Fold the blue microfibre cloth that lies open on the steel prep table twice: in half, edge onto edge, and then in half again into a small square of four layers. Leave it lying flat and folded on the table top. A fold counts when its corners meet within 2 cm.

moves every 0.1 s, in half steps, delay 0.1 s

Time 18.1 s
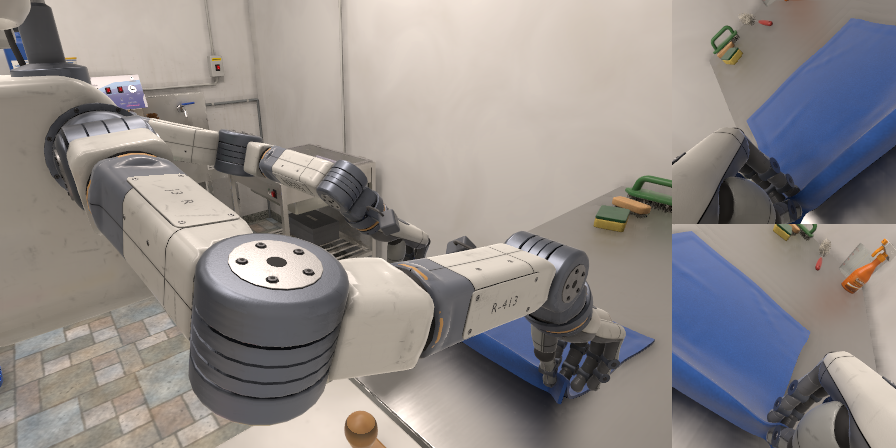C523 R570596353503600503580496560000t514537624i521552626m505551626r487547621l472549610e495536300 L532596409503600503411504456000t515462625i521447626m503448626r487453621l472451610e456544442

Re498512501
Re493528501
R500500497e493536504
Re491536505
R491494492e486524496 L491496492
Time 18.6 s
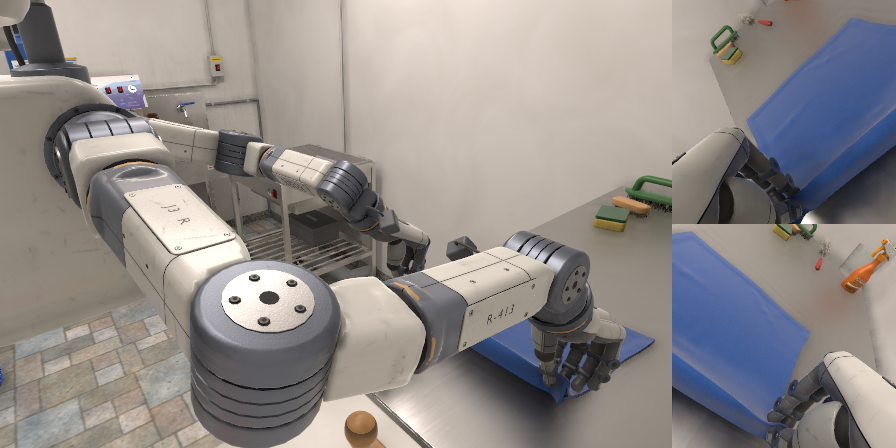C523 R570596353503600503580496560000t514537624i521552626m505551626r487547621l472549610e493542300 L532596409503600503410504456000t515462625i521447626m503448626r487453621l472451610e456544442

R474488480e475504479 L472490479
R458480470498500501500e462508472 L456480469498500501500
R450474464e450534476 L446474462
R446472459497500503500e442544480 L440474458500500503500e501490504
R440470451e439538483 L436472454499500506500
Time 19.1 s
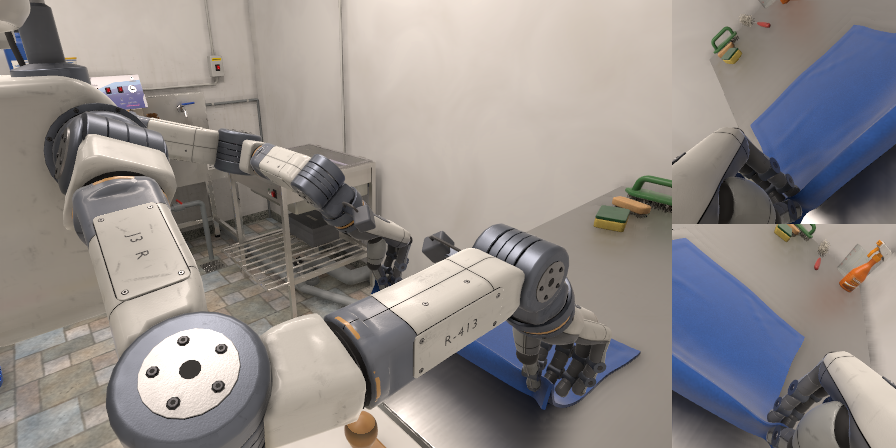C523 R559591345502600502580497560000t514537624i521552626m505551626r487547621l472549610e482549295 L520591401503600502411503455000t515462625i521447626m503448626r487453621l472451610e456543444

R434468448497500503500 L433468449
R437470451497500503500 L435470452
R447474461497500503500 L443476459498500504500e509488485
R458478467497500503500 L453482468e510476490
R467484475 L465486477e508480491
